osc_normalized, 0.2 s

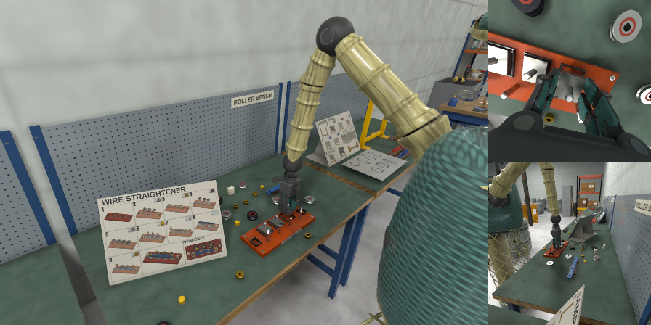R 555 -352 75, 0 -1 -100, -34 -94 1, 43. Base. Camera 290 603 808, 41 -79 -46, -88 -47 2

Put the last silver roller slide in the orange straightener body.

[0.007, -0.001, -0.106, 0.000, 0.000, -0.014, 0.38, 0.000, 0.000, 0.000]
